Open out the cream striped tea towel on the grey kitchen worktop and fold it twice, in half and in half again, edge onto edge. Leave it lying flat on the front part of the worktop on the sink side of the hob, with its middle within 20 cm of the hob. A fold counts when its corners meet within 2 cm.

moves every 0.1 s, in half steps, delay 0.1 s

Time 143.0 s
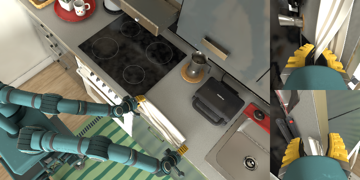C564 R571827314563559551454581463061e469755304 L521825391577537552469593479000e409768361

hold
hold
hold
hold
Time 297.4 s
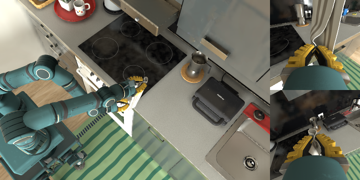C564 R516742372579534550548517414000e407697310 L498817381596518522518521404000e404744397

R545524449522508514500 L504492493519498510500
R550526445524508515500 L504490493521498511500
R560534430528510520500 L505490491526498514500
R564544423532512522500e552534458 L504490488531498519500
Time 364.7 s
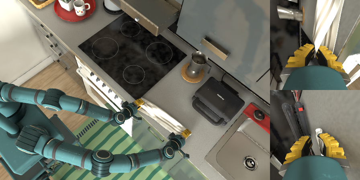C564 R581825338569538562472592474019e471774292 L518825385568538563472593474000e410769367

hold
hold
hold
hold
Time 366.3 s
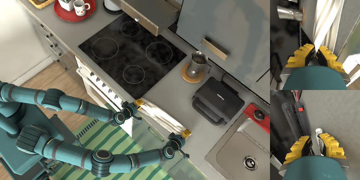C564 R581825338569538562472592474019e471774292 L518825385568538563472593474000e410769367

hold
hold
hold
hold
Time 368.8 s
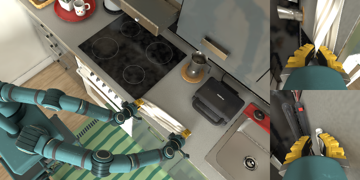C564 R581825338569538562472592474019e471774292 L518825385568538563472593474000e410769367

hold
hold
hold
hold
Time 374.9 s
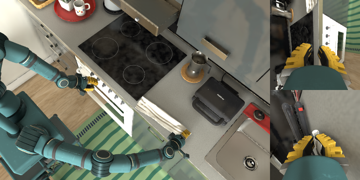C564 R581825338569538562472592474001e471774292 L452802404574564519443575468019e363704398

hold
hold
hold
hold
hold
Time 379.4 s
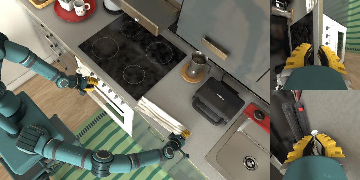C564 R581825338569538562472592474001e471774292 L452802404574564519443575468019e363704398

hold
hold
hold
hold
hold
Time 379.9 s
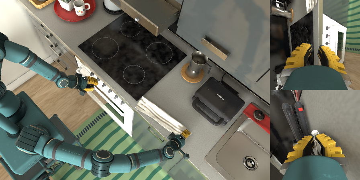C564 R581825338569538562472592474001e471774292 L452802404574564519443575468019e363704398

hold
hold
hold
hold
hold
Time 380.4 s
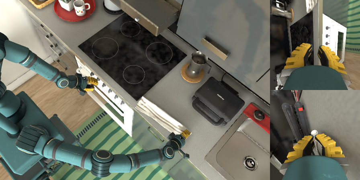C564 R581825338569538562472592474000e471774292 L452802404574564519443575468019e363704398

hold
hold
hold
hold
hold
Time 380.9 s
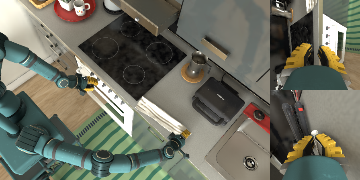C564 R581825338569538562472592474000e471774292 L452802404574564519443575468019e363704398

hold
hold
hold
hold
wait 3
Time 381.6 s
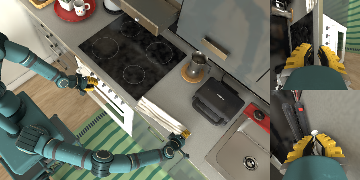C564 R581825338569538562472592474000e471774292 L452802404574564519443575468019e363704398

hold
hold
hold
hold
hold
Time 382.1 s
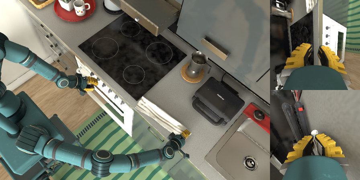C564 R581825338569538562472592474000e471774292 L452802404574564519443575468019e363704398

hold
hold
hold
hold
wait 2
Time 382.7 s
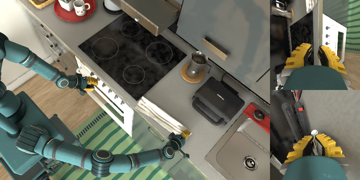C564 R581825338569538562472592474000e471774292 L452802404574564519443575468019e363704398

hold
hold
hold
hold
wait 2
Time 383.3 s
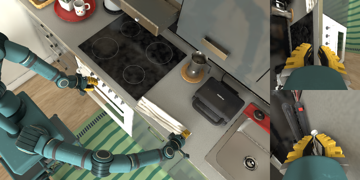C564 R581825338569538562472592474000e471774292 L452802404574564519443575468019e363704398

hold
hold
hold
hold
hold
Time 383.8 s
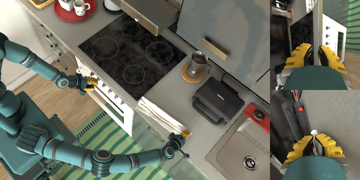C564 R581825338569538562472592474000e471774292 L452802404574564519443575468019e363704398

hold
hold
hold
hold
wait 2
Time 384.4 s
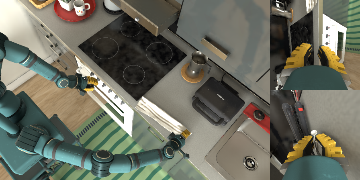C564 R581825338569538562472592474000e471774292 L452802404574564519443575468019e363704398

hold
hold
hold
hold
hold
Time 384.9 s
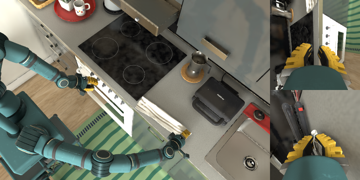C564 R581825338569538562472592474000e471774292 L452802404574564519443575468019e363704398

hold
hold
hold
hold
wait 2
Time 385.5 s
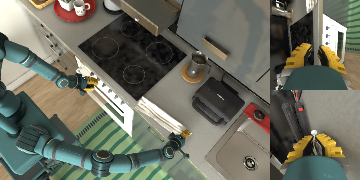C564 R581825338569538562472592474000e471774292 L452802404574564519443575468019e363704398

hold
hold
hold
hold
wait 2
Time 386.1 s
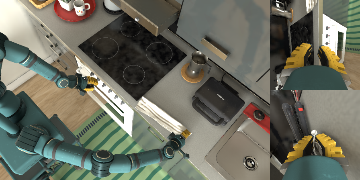C564 R581825338569538562472592474000e471774292 L452802404574564519443575468019e363704398

hold
hold
hold
hold
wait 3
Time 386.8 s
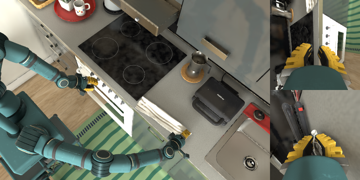C564 R581825338569538562472592474000e471774292 L452802404574564519443575468019e363704398

hold
hold
hold
hold
hold
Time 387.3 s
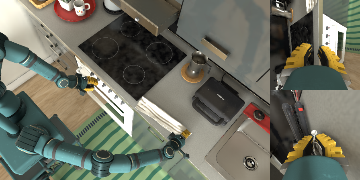C564 R581825338569538562472592474000e471774292 L452802404574564519443575468019e363704398

hold
hold
hold
hold
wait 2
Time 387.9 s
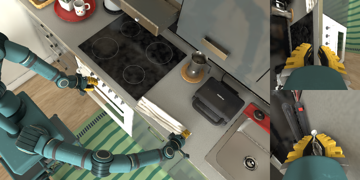C564 R581825338569538562472592474000e471774292 L452802404574564519443575468019e363704398

hold
hold
hold
hold
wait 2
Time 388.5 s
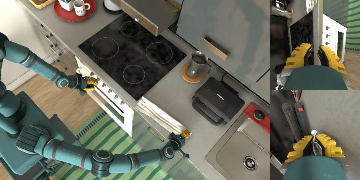C564 R581825338569538562472592474000e471774292 L452802404574564519443575468019e363704398

hold
hold
hold
hold
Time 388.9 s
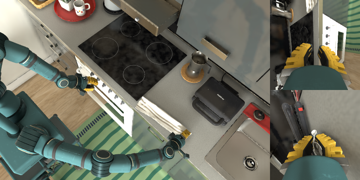C564 R581825338569538562472592474000e471774292 L452802404574564519443575468019e363704398

hold
hold
hold
hold
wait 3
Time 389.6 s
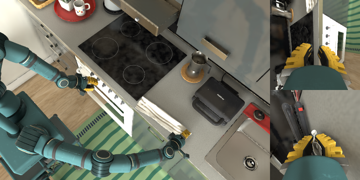C564 R581825338569538562472592474000e471774292 L452802404574564519443575468019e363704398

hold
hold
hold
hold
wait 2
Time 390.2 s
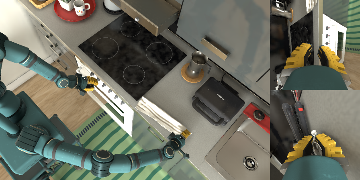C564 R581825338569538562472592474000e471774292 L452802404574564519443575468019e363704398

hold
hold
hold
hold
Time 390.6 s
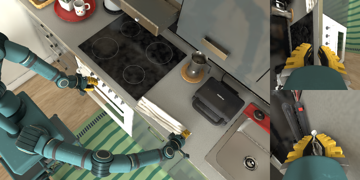C564 R581825338569538562472592474000e471774292 L452802404574564519443575468019e363704398

hold
hold
hold
hold
hold
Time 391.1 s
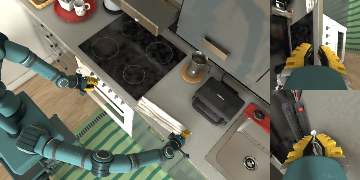C564 R581825338569538562472592474001e471774292 L452802404574564519443575468019e363704398

hold
hold
hold
L514502496495498502537
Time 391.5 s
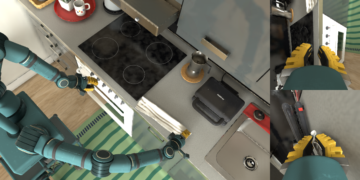C564 R581825338569538562472592474000e471774292 L452802404574564519443575468019e363704398

L532506492489496503500
L557512487482494508500
L577514484475492512500
L590516480471490512500
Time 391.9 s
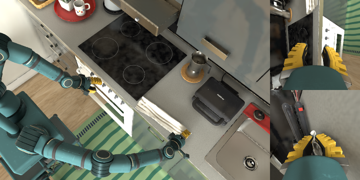C564 R581825338569538562472592474001e471774292 L458803403572568516442571461054e367706397

L594518478468488512500
L596520477468488512500
L599518476468488512500
L598518478468488512500
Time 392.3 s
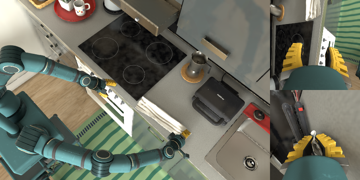C564 R581825338569538562472592474001e471774292 L477807399564576506440555442057e382715386

L598518478467488514500
L591520479468490512500
L584524479472490510500
L569528482477490508500
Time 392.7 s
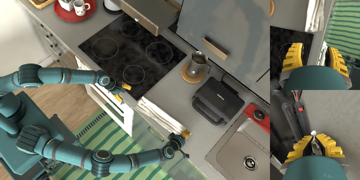C564 R581825338569538561472592474001e471774292 L497810394556582492440534427057e397732377

L558530481481492506500
L553532481484494505500
L551534482486494506500
L546532482486494504500
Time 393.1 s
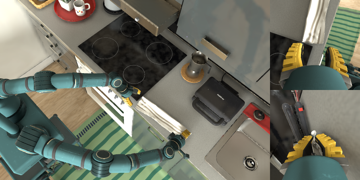C564 R581825338569538562472592474001e471774292 L510816390552584484443520420057e406749379

L543530483486496504500
L533522488489496503500
L522518493493498501500
L511506497
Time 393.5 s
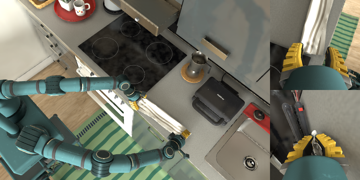C564 R581825338569538562472592474001e471774292 L518823386550584478445511417057e412766384

L504502497498500499500
hold
hold
hold
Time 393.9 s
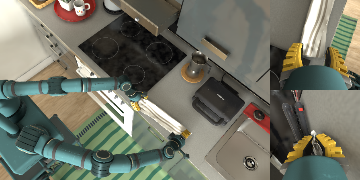C564 R581825338569538562472592474000e471774292 L520824385550584477446509417057e413769385

hold
hold
hold
hold
hold
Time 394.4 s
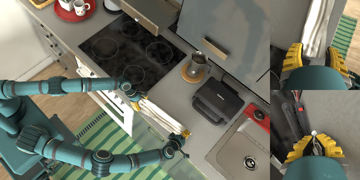C564 R581825338569538562472592474000e471774292 L520824385550583477446509417057e413769385

hold
hold
hold
hold
hold
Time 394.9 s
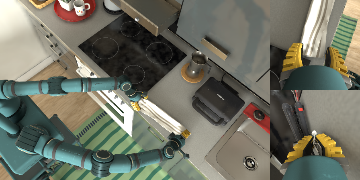C564 R581825338569538562472592474001e471774292 L520823385550583477446509417057e413769385

hold
hold
hold
hold
hold
